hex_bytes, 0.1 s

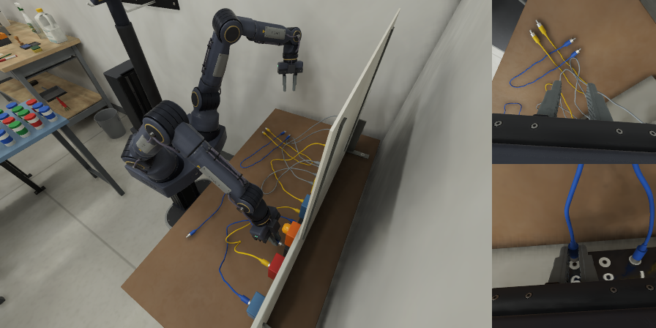R 57 765 304, 37 90 -22, 52 -1 86, 13. L 176 594 990, 1 96 -29, 100 0 3, 34. Base. Camera 1652, -5 76 65, 100 6 0

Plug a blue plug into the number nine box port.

7DF7FD812800800800FFF800800800800800800AFC800800800
